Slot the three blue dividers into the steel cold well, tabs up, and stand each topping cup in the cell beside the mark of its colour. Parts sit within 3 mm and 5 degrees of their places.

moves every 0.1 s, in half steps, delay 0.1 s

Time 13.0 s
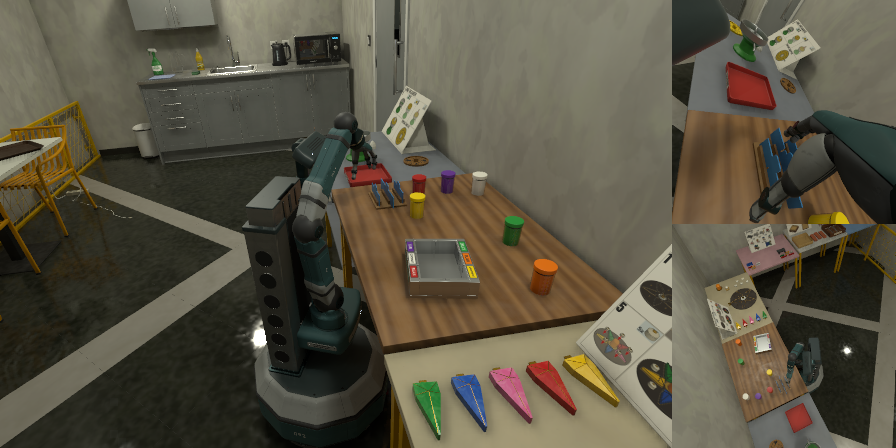C530 R519638586500600500561500579096t515488623i521606624m504606625e471655515

hold
B497500500
B488500500
B476500500
B465500500
B455500500
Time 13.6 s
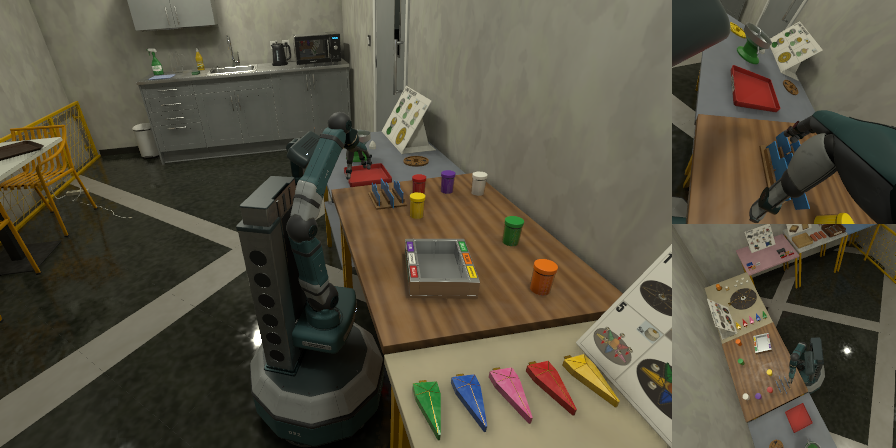C530 R508638589500600500561500579096t515488623i521606624m504606625e462655518

B447500500
B440500500
B436500500
B434500500
B435500500
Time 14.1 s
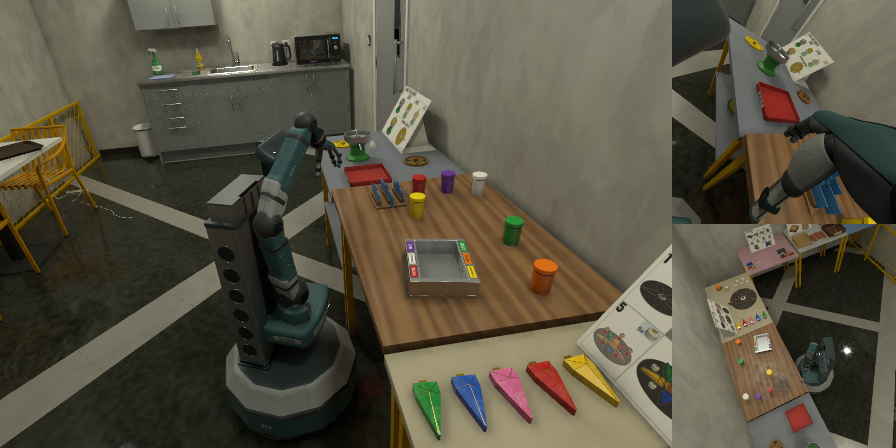C530 R479638598500600500561500579096t515488623i521606624m504606625e431655527

B438500500
B443500500
B450500500
B458500500
B468500500
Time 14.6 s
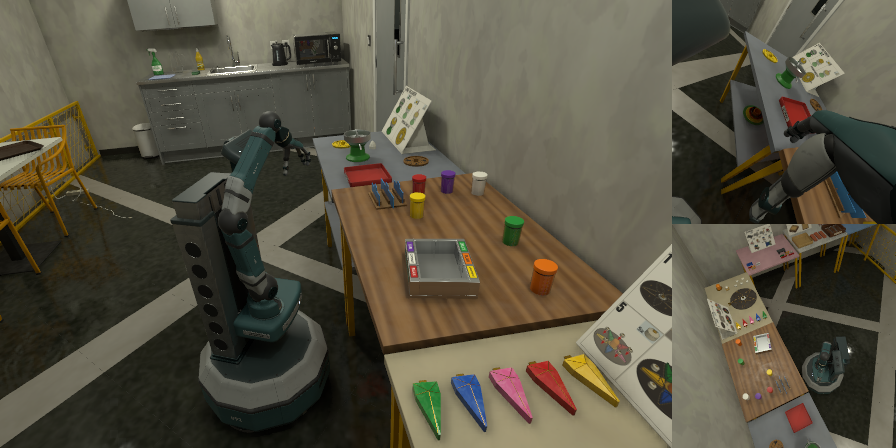C530 R451638606500600500561500579096t515488623i521606624m504606625e402655535

B480500500
hold
B499500503
B501500509
B500500516
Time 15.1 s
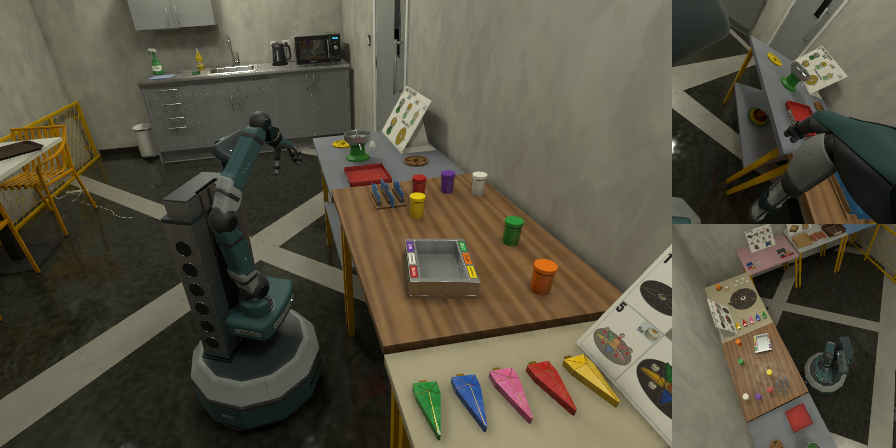C530 R445638608500600500559500580096t515488623i521606624m504606625e398655537

B499500522
B499500527
B499500533
R500500500 B499500539
B498500544
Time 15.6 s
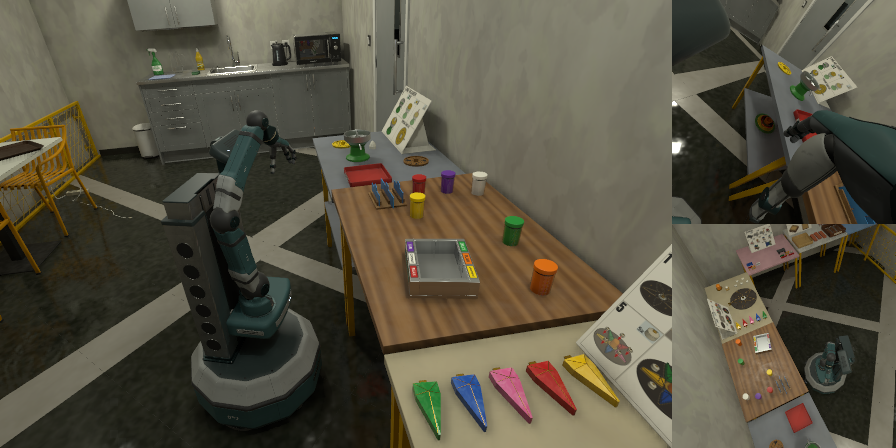C530 R439638613500600500551500586096t515488623i521606624m504606625e399655537

B498500549
B498500554
R500500500 B498500560
B497500564
B497500568
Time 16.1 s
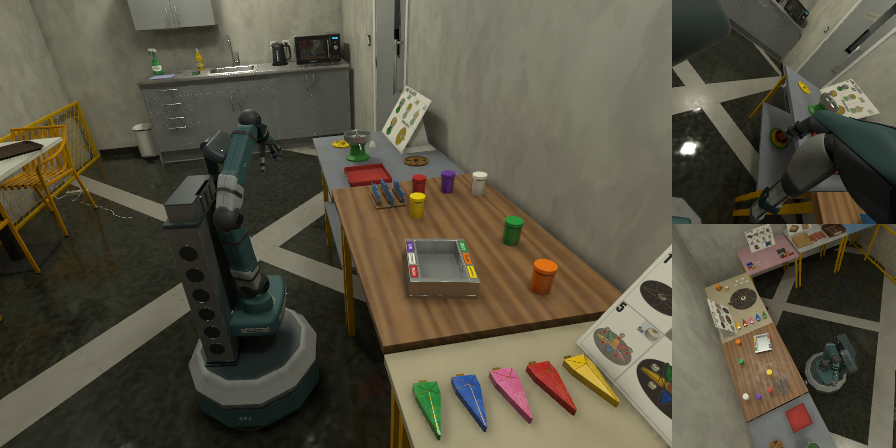C530 R422638623500600500529500596096t515488623i521606624m504606625e401655539

B497500571
R500500500 B497500574
B497500577
B497500580
B497500582
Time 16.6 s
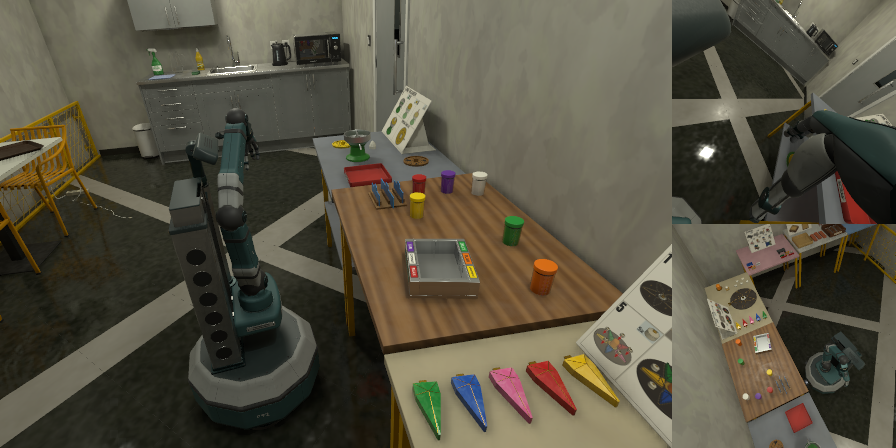C530 R402638628499600500504500600096t515488623i521606624m504606625e404655542

B497500584
B497500585
B497500586
B497500586
B497500585
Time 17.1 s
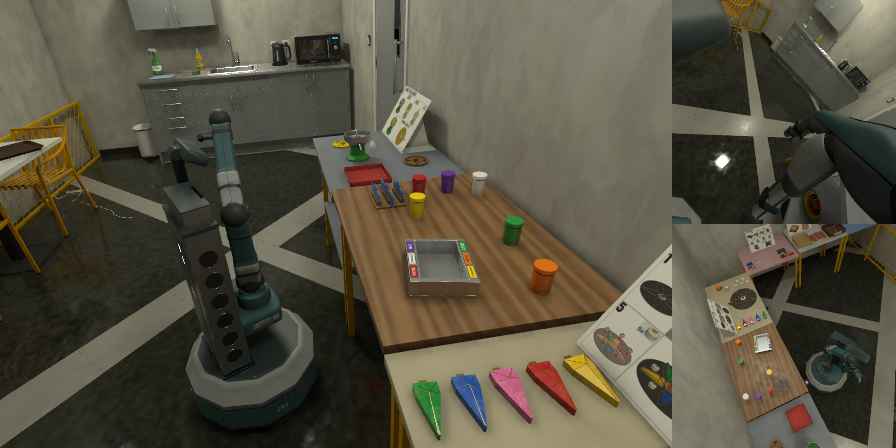C530 R375638627500600500469500595096t515488623i521606624m504606625e405655546

B496500585
B496500585
B497500583
B497500580
B497500578
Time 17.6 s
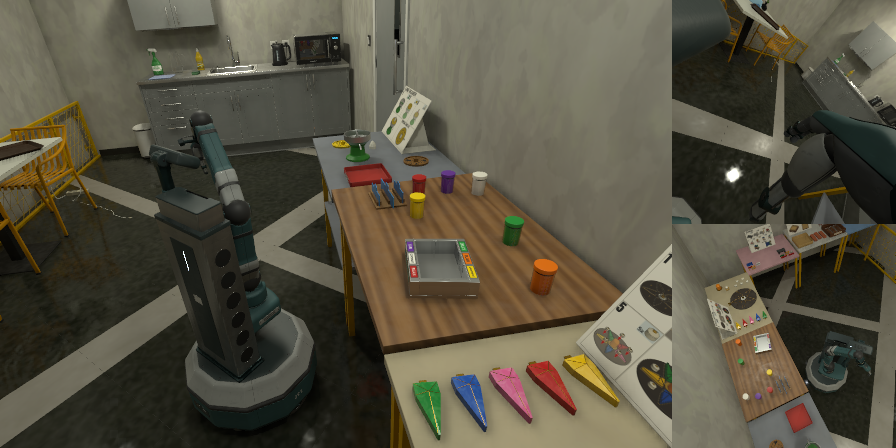C530 R352638618500600500441500581096t515488623i521606624m504606625e406655551

B497500576
B497500572
B497500568
B497500564
B498500560
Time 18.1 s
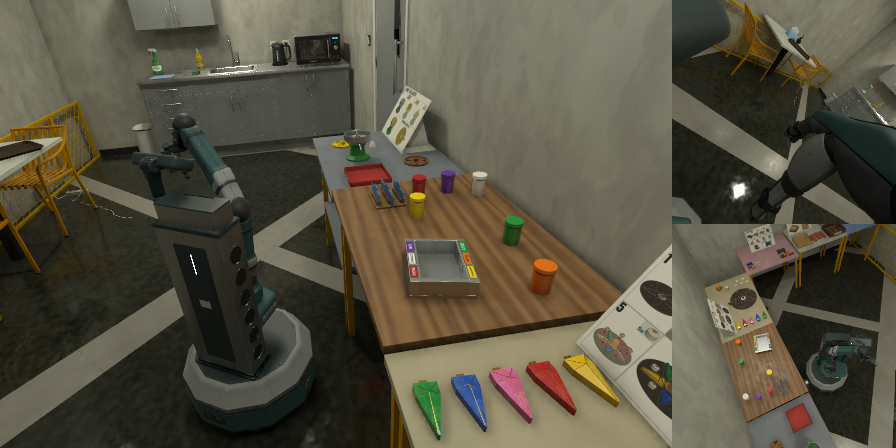C530 R337638606500600500424500565096t515488623i521606624m504606625e405655554

B498500555
B498500550
B498500544
B498500539
B498500533
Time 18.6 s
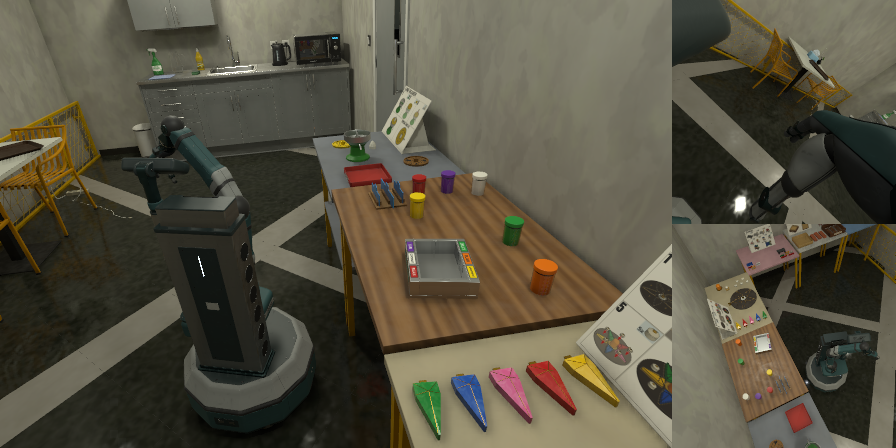C530 R327638595500600500413500550096t515488623i521606624m504606625e404655557

B499500528
B499500522
B499500516
B500500509
R500500502
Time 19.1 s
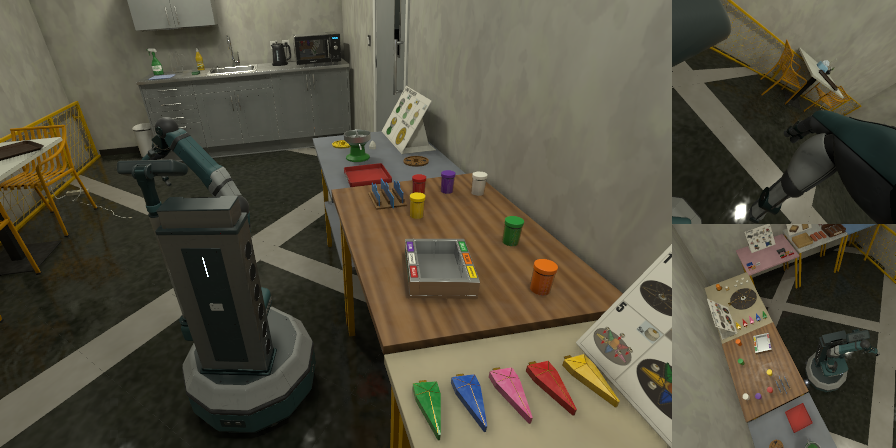C530 R324638590500600500410500543096t515488623i521606624m504606625e403655557

hold
hold
B500500500
R500496500
R500490500e500490500
R500484500e502482500
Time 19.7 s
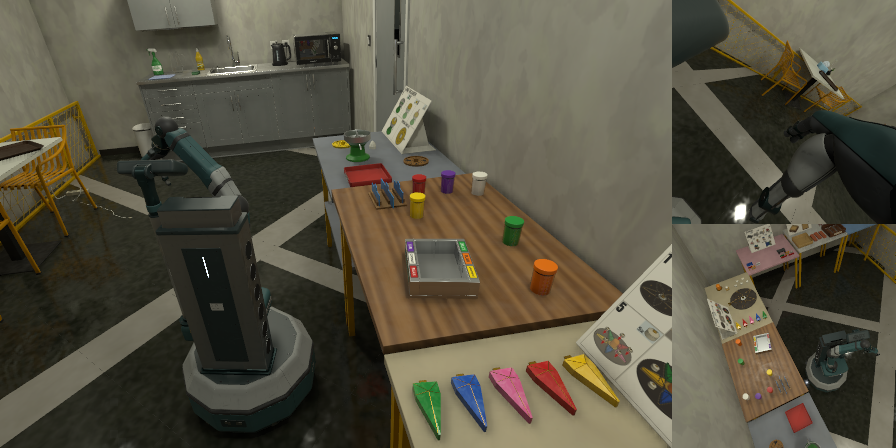C530 R324637590500600500410500543096t515488623i521606624m504606625e403654558

R500478500e504474499
R500470500e502470500
R500464500e500464500
R500460500e498460500
R500454500e496458501
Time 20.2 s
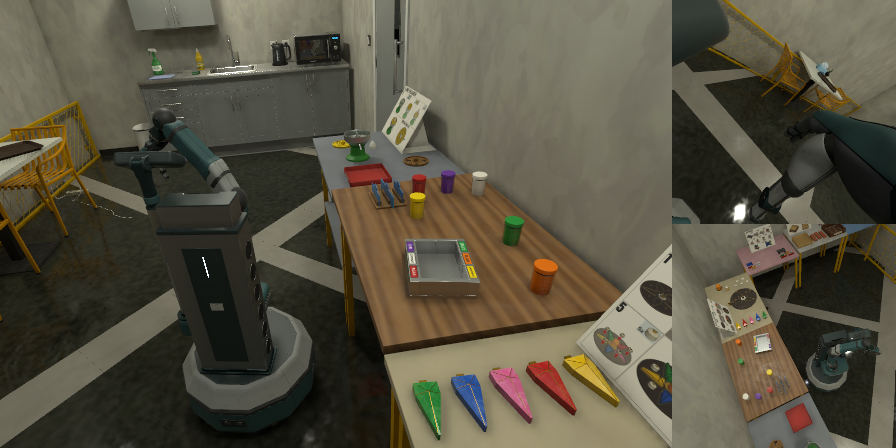C530 R324629590500600500410500543096t515488623i521606624m504606625e403646558

R500448500e491456504
R500450500e493458504
R500458500e500460500
R502460500e502460500
R500458500e500460500
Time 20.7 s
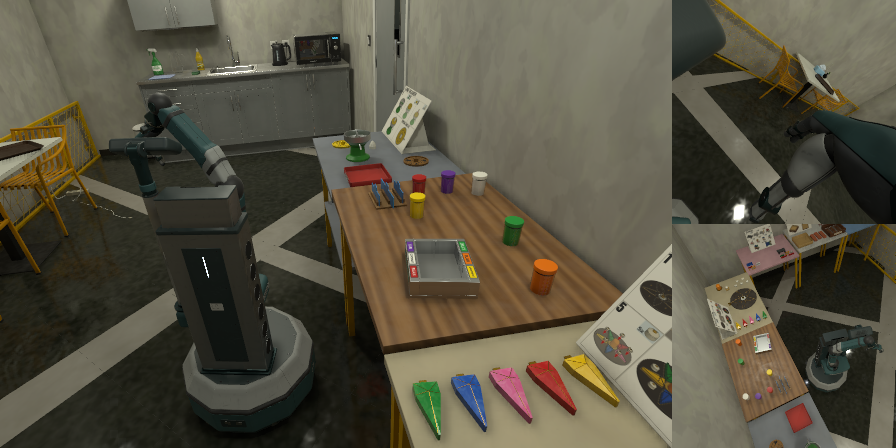C530 R324616590500600500410500543096t515488623i521606624m504606625e402634558

R500458500e498458500
R500462500e502460500
R500460500e502460500
R500460500e502458500
R500458500e500458500
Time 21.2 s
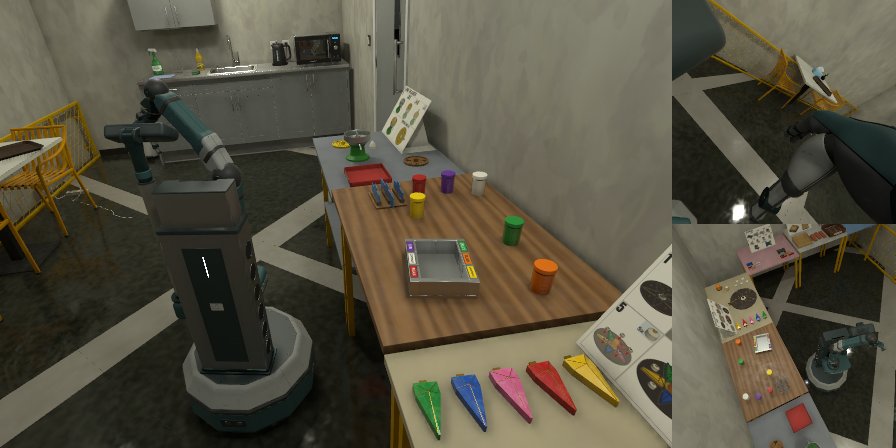C530 R324604590500600500410500543096t515488623i521606624m504606625e401623558

R502460500e502460500
R500462500e502460500
R500458500e498460500
R500456500e498458500
R500460500e502458500
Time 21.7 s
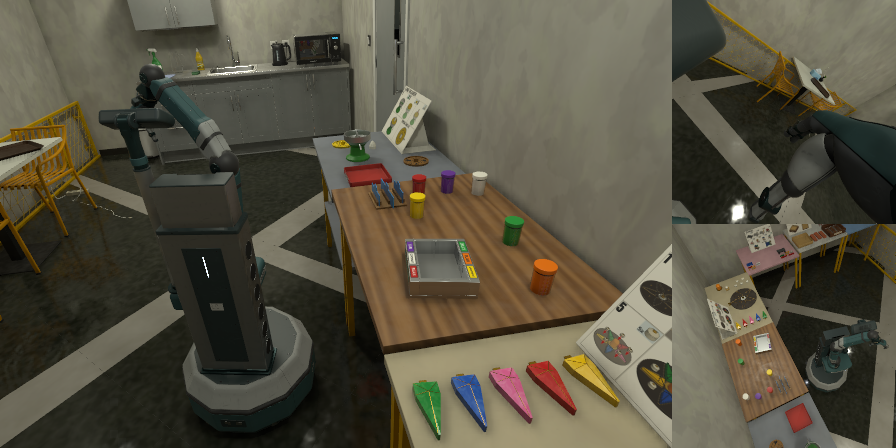C530 R324594590500600500410500543096t515488623i521606624m504606625e401612558

R500460500e504458499
R500458500e500458500
R500458500e498458500
R500460500e500460500
R500460500e500460500
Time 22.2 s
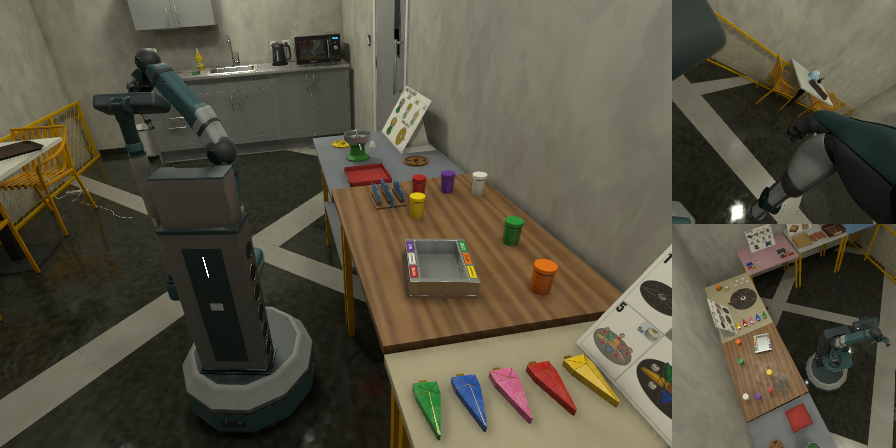C530 R324582590500600500410500543096t515488623i521606624m504606625e401600558

R500460500e502460500
R500458500e500458500
R500458500e502458500
R500458500e500458500
R502456500e498458500
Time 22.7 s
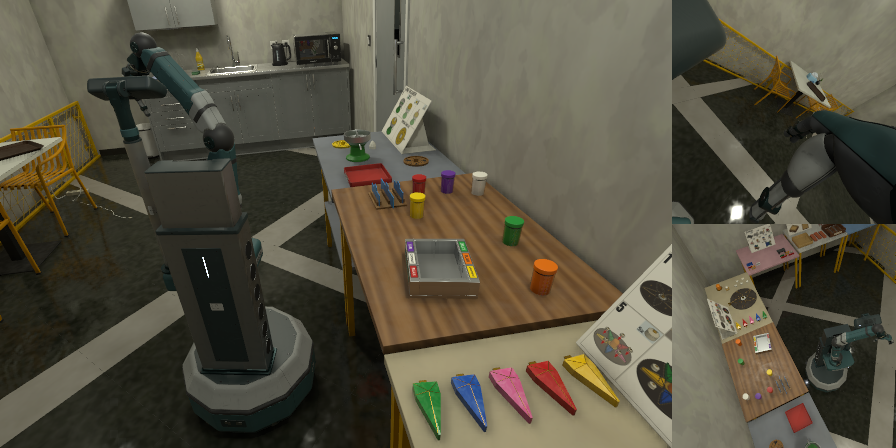C530 R324571590500600500410500543096t515488623i521606624m504606625e402589558

R500460500e500460500
R500460500e502460500
R500460500e502458500
R500456500e500458500
R500458500e500458500
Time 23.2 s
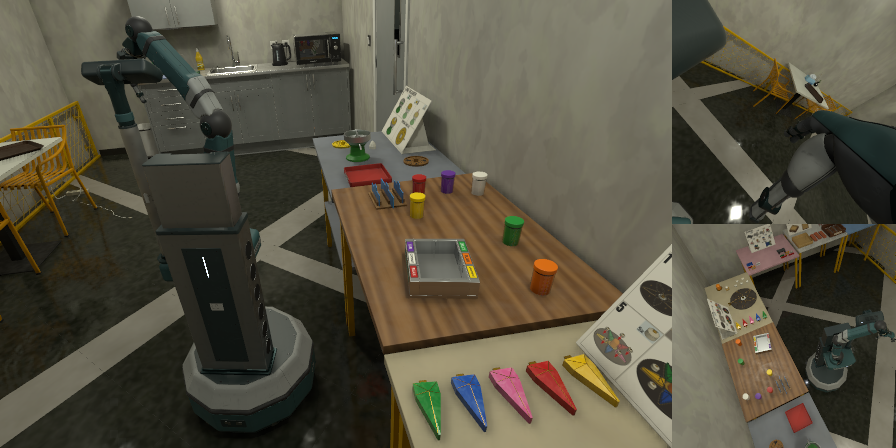C530 R324560590500600500410500543096t515488623i521606624m504606625e401578558

R500460500e500458500
R500460500e502460500
R500458500e500458500
R500458500e500458500
R500458500e500458500
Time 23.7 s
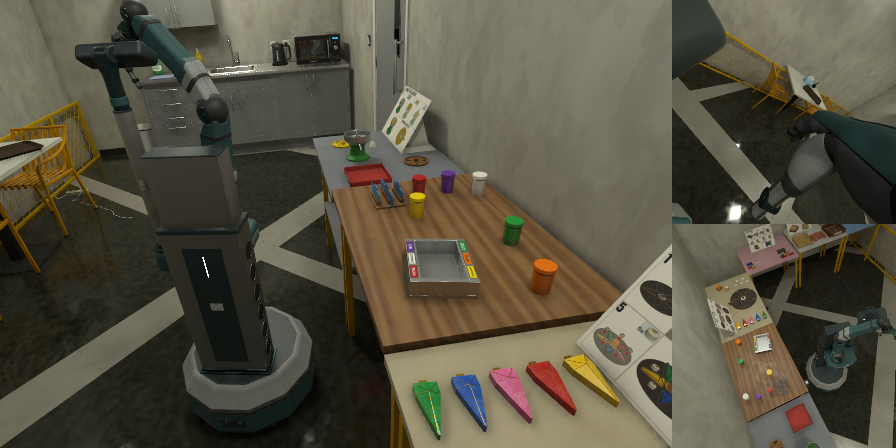C530 R324547590500600500410500543096t515488623i521606624m504606625e402566558

R500460500e502458500
R502464500e505460497
R502470500e511462495
R500476500e507470496
R500484500
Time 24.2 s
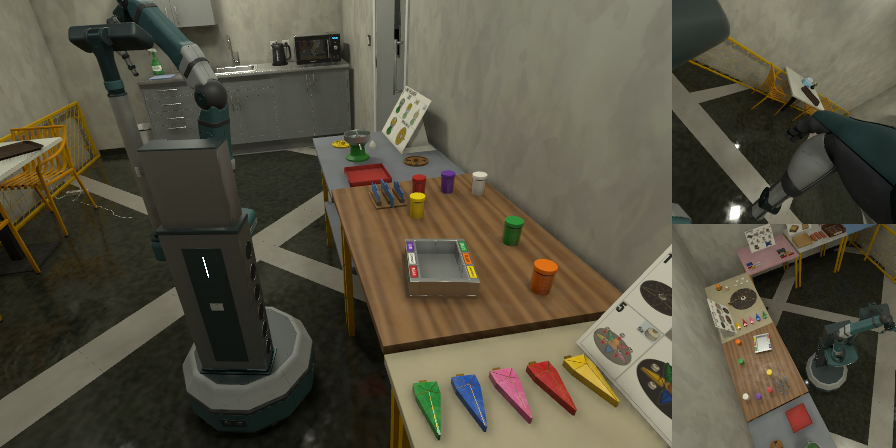C530 R324540590500600500410500543096t515488623i521606624m504606625e403556557

R500490500e498492500
hold
hold
hold
R505500521500508500500
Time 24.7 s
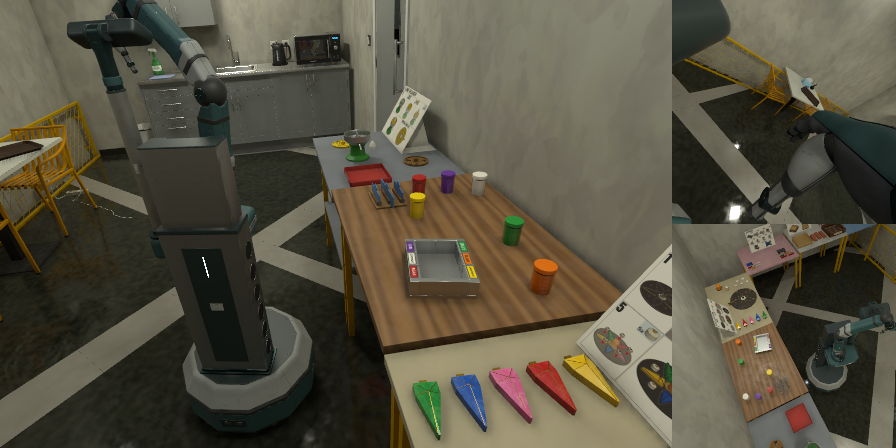C530 R324539590500600500410500543096t515488623i521606624m504606625e403555557

R513500546500518500500t500501500i500499500
R520502567500528500500t500505501i500497501m500498500
R527506580500532500500t500502501i500498501
R533510587500534500500m500498500
R538512592502536500500t500500501i500499500m500498500
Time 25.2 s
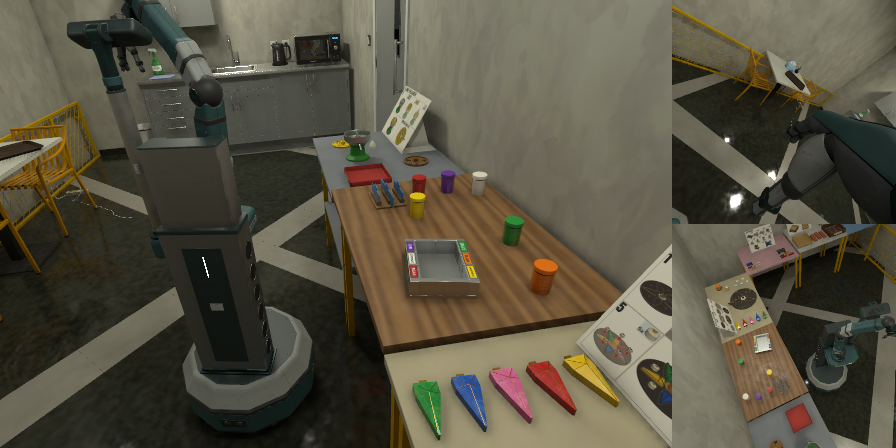C530 R329540607500600499423500564096t515491624i521603625m504604625e399555555

R547512594502536500500m500498500
R553510594502536500500m500499500
R559512593502536500500t500507502i500501500m500498500
R567514591501536498500t500503501m500497500
R572514586501534498500t500505501m500498500
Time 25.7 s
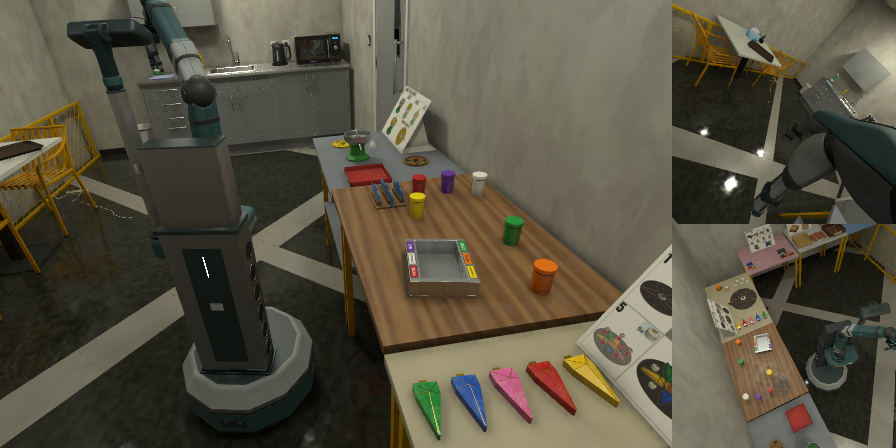C530 R343544633499600499451501587090t515496625i521600626m504601625e394554555

R576514579502534500500t500512502i500494502m500495501
R583516573502534500500t500499499i500499499m500498500
R591516571502534500500t500497499i500500499m500497500
R594516566501532498500t500495499i500503499m500499500
R595516564501532498500t500507501i500496501m500496500
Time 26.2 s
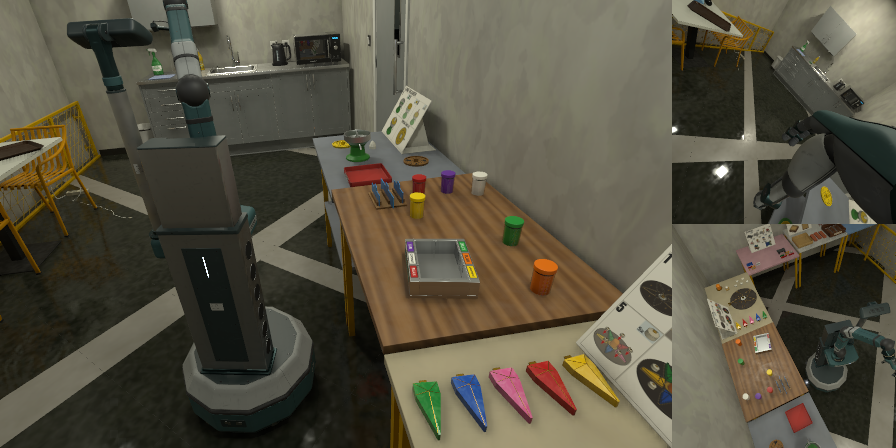C530 R362547649499600499477500597086t515497625i521599626m504597625e390554557

R600518559501532498500t500501500i500497500m500499500
R603518554501530498500t500506501i500495501m500498500
R603520545501528498500t500498499i500500499
R604522541501528498500t500504500i500498500m500497500
R607524534500528498500t500517501i500490501m500493500
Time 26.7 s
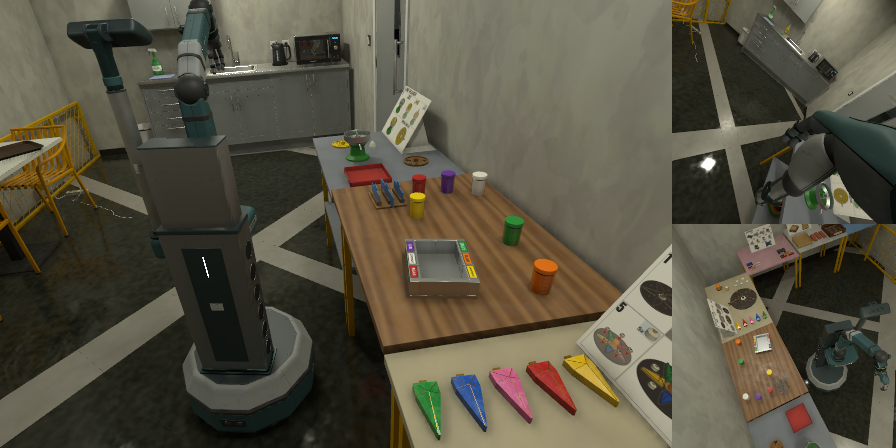C530 R389553664499600500507500600075t515503626i521593626m504593626e388554562

R609524528500528500500t500500499i500498500m500498500
R612524521501528498500t500496499i500502499
R612524515501528498500t500503499i500497499m500497499
R611526509500526498500t500498500i500502500m500499500
R612528502500526498500t500509500i500495501m500495500
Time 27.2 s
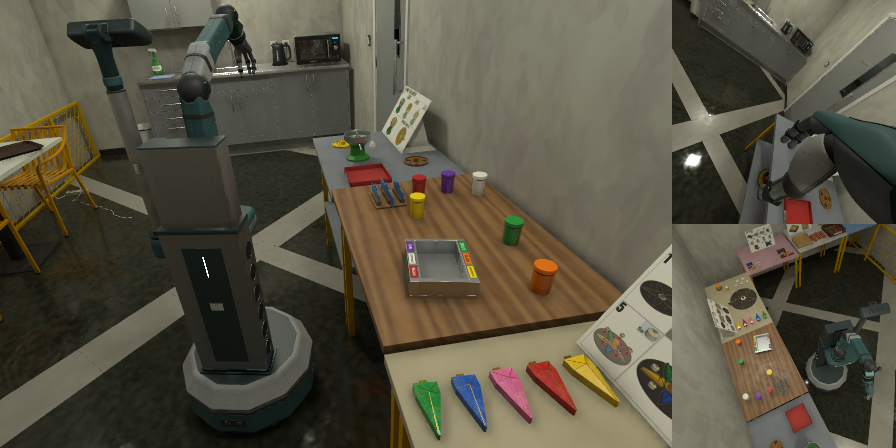C530 R417560668499600500531501595068t515507625i521590626m504589625e388553567

R610526497501526498500t500495499i500502499m500500501
R609526493501526498500t500504500i500496500m500497500
R610526488500524498500t500496499i500501499m500500499
R609528482500524498500t500504500i500499500m500497500
R608530479500524498500t500512499i500494500m500495500
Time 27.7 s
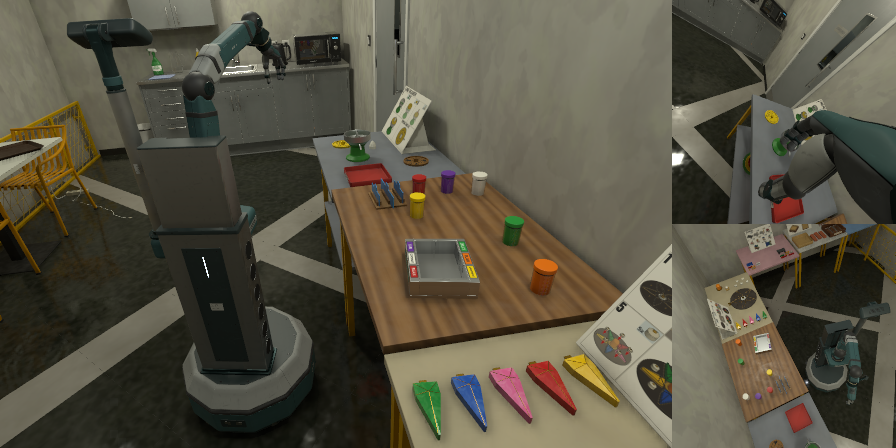C530 R441567667499600500550500586064t515508625i521588626m504587625e391554571

R605534475500524498500t500501500i500499500m500499500
R604534471500522498500t500507499i500493499m500497499
R605534467500522498500t500495500i500500499m499500500
R604534461500522498500m500500501
R599534458500522498500t500496500i500501500m500499500
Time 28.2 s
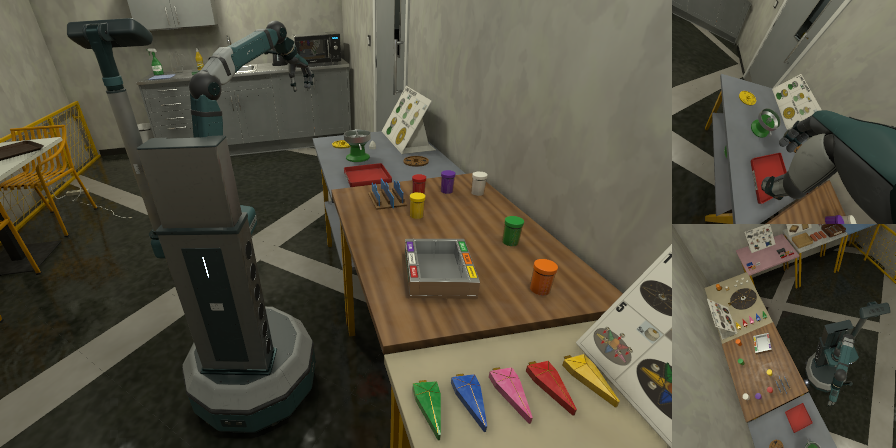C530 R468576660499600500567501574056t515512625i521583625m504584625e396554574

R594534453500522498500m500499500
R591534450500522498500
R590536448500520498500t500505500i500496500m500499500
R586538447500520498500t500503500i500497500m500497500
R585540441500520498500t500508499i500495500
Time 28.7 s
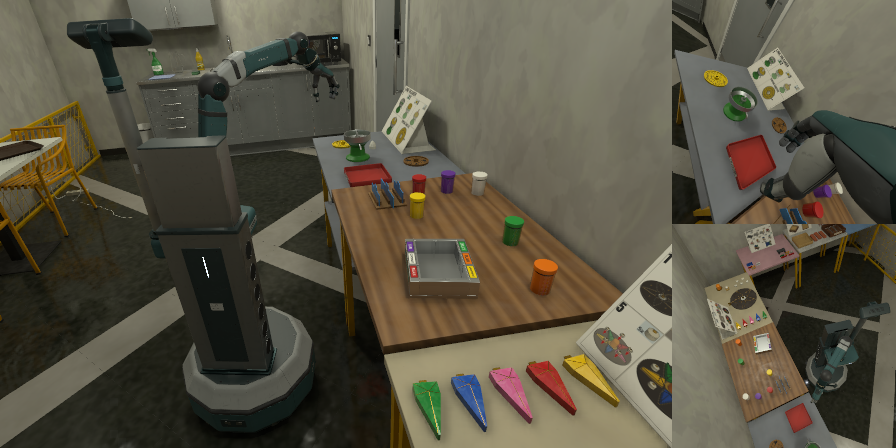C530 R491585647499600500580500560052t515514625i521580625m504582625e402555575

R583540435500520498500t500501500i500498500m500497500
R581540434500520498500t500505500i500496500
R577540433500520500500t500499500i500500501m501500500
R574544429500518500500t500503500i500498500m500499500
R573548427500518498500t500499500i501500500m500499500
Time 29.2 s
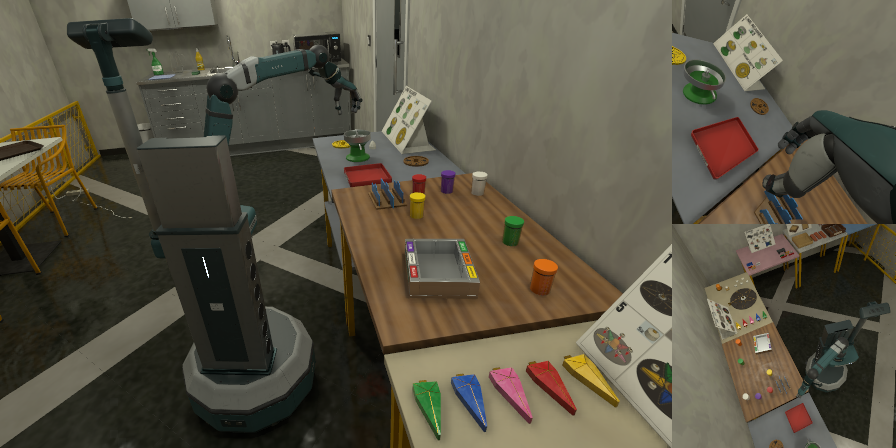C530 R512596631499600500590500544046t515518624i521577626m504579625e409557575

R568552424500518498500t500504500i500497500m500498500
R564552423500518498500t500501500m500496500
R560552424500516498500t500506499i500496499m500498499
R556552425500516500500t500501500i500498500m500496500
R553554428500516500500t500504500i500496500m500499500
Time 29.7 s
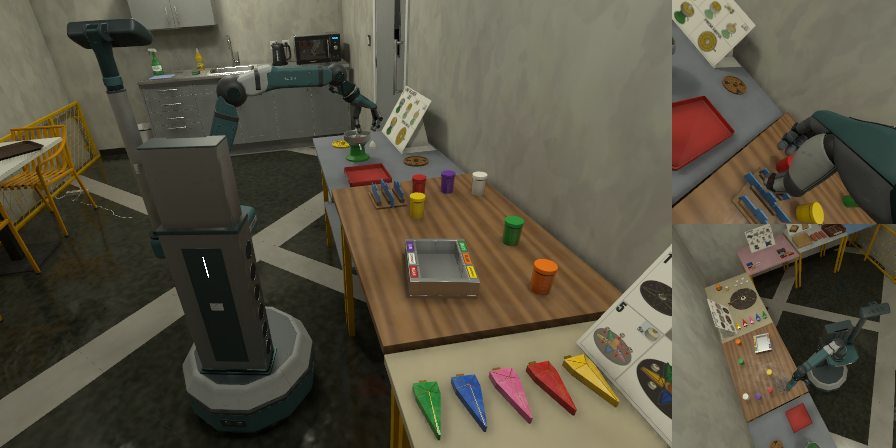C530 R528610612500600500596500529037t516522624i521573625m504575625e417559574

R551558428500514498500t500500501i500499500m500497500
R545564430500514498500t500505499i500496499
R541566431500514500500t499500500i500499500m500497500
R538572435500512500500t500504499i500498500m500499500
R536578442500510500500t500499501m500497501
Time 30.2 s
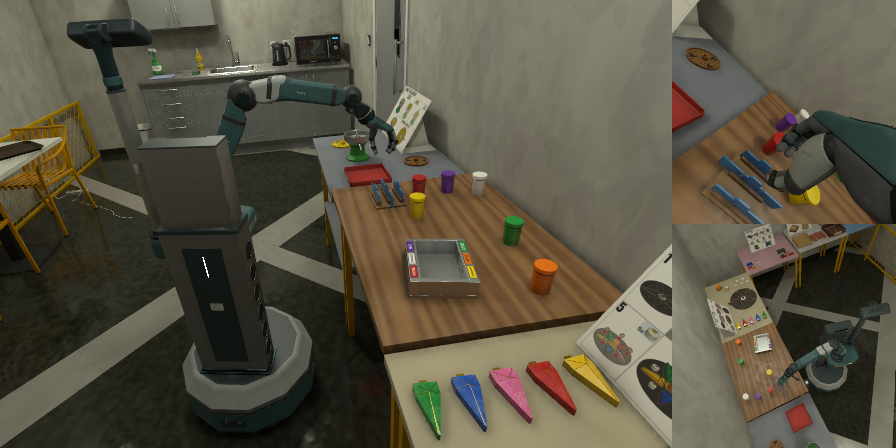C530 R540628594500600500599500516031t515525624i521570625m504572625e426563571

R525570459500506498500t500505500i500497500m500499500
R517552475500504498500t500499500i500500501m500498500
R508528490
Ri500501500
R500500498
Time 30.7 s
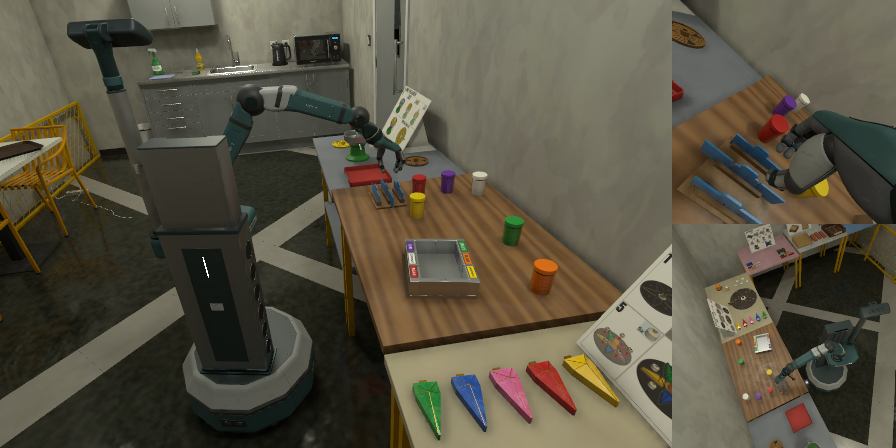C530 R544639588500600500599500512030t515525624i521569626m504570625e431565570

hold
R500502500t500499500
R499510502t500505499i500496499m500498499
R495518505t500503500i500497500m500497500
R494526510500498502500t501508499i500495499m500497500
R493532512t500501501i500499501m500497501
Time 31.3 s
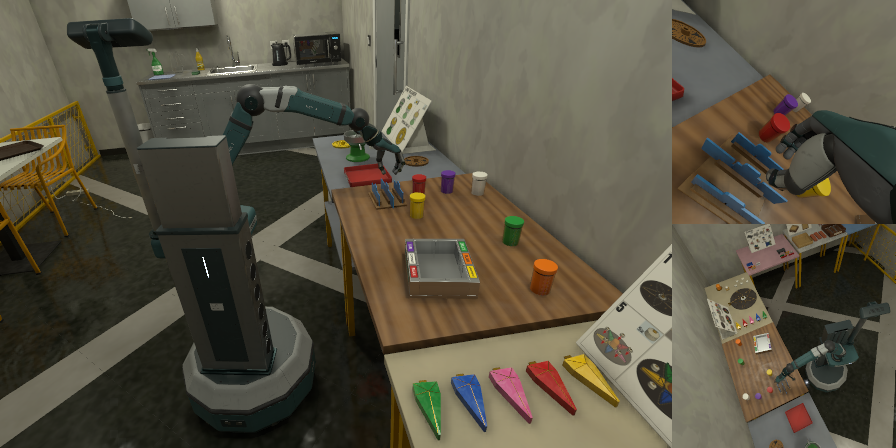C530 R544642589500600500599500513024t515528624i521566625m504567625e431566571

R494536510500498500500t500506499i500496499m500498499
R494536508t499499501i500500501m500498500
R497538505500498500500t500504499i500497499m500498499
R499540502t500499501i500500501m500499501
R500532500t500504499i500497499m500499500
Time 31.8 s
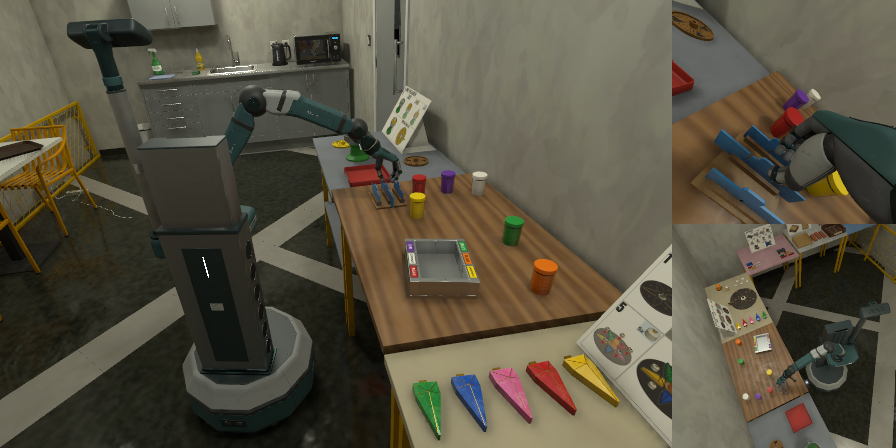C530 R542653591500600500599500514016t515532624i521563625m504564625e434567571

R500522500t500498501i500501501m500501501
R500510500i500501500m500499500
hold
Rm500499500
hold
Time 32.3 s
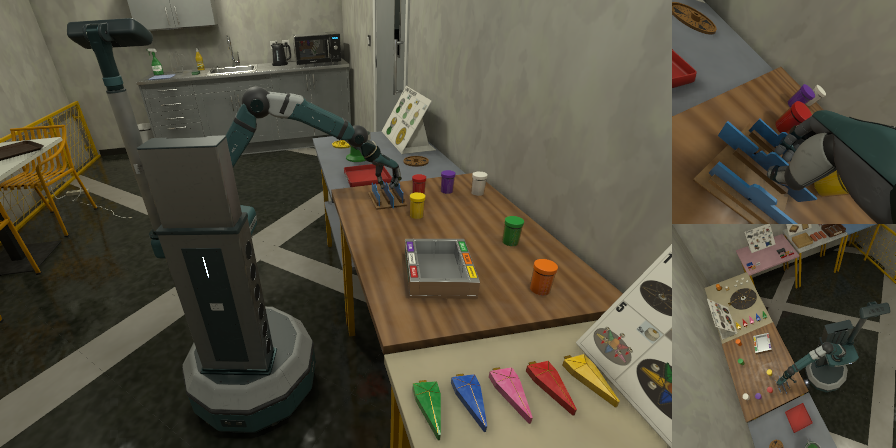C530 R542656591500600500599500514018t515531625i521563625m504563625e434568572

Rt500505500i500496500m500495500
hold
Rt500505500i500495500m500495500
Rt500505500i500495500m500495500
Rt500505500i500495500m500495500
Rt500505500i500495500m500495500
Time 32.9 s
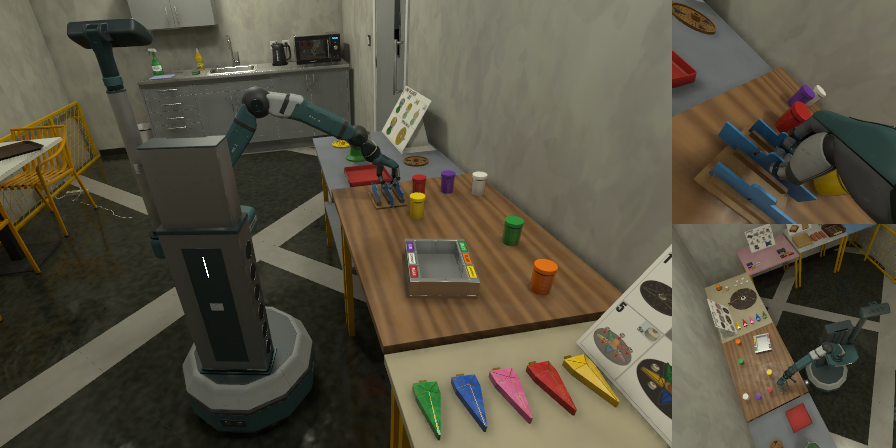C530 R542656591500600500599500514003t516538625i521556625m504555626e434568572

Rt500505500i500495500m500495500
Rt500505498i500498499m500498499
Rt501514495i499493497m500496497
Rt502522490i499488494m500494495
Rt502524489i499486493m500492495
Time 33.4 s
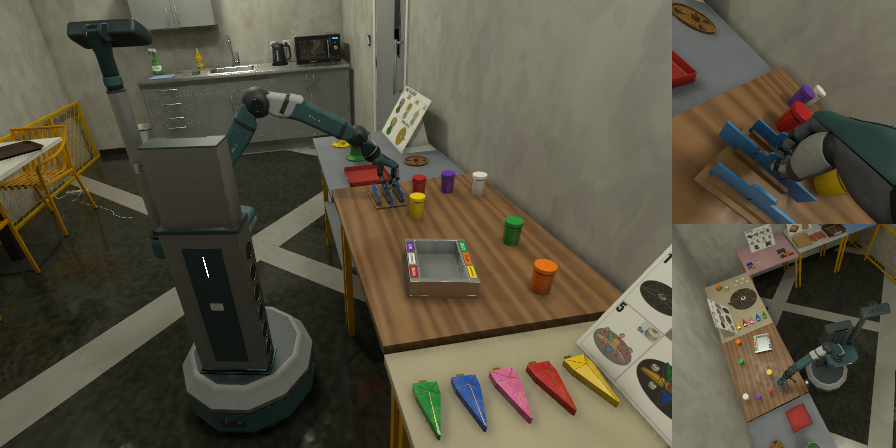C530 R542656591500600500599500514000t515541624i521554625m504554625e434568572

R500498500
R500490500t502522490m501491496
R500478500
R500468500
R502462500
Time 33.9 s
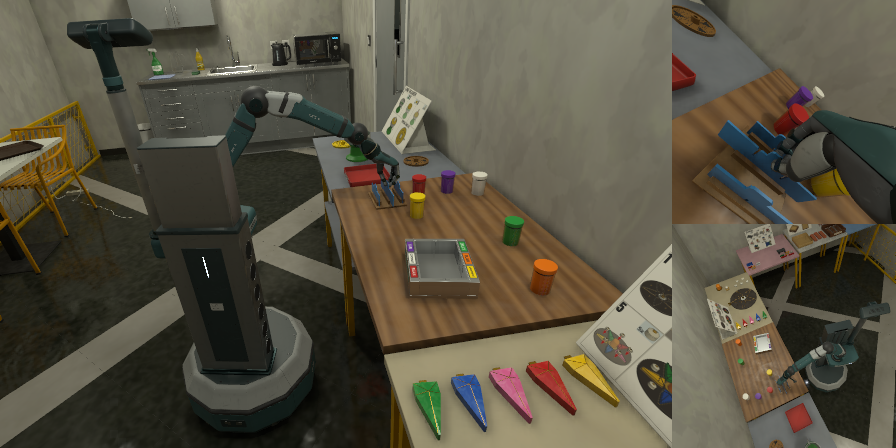C530 R542651591500600500599500514000t515541624i522553625m504554625e433567571

R502460500
R500460500
R500460500
R500460500
R500462500
